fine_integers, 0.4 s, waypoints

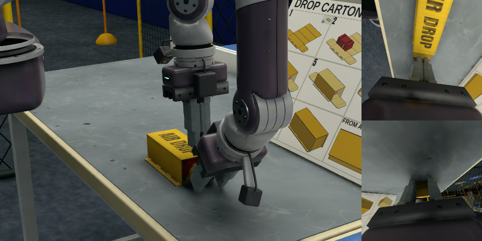R 378 -186 22, 3 69 -72, -100 5 1, 32. L 376 -155 82, -1 -7 -100, 100 -5 -1, 5. Base. Camera -74 -965 416, 44 84 -31, 88 -47 -3
37755,-18590,2224,-17273,18142,6999,3231,37631,-15539,8238,22424,21323,-865,492,0,0,0

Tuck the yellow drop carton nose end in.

37732,-17882,2268,-16806,17722,7375,3231,37682,-15810,7904,22421,21316,-868,746,5,-4,-3
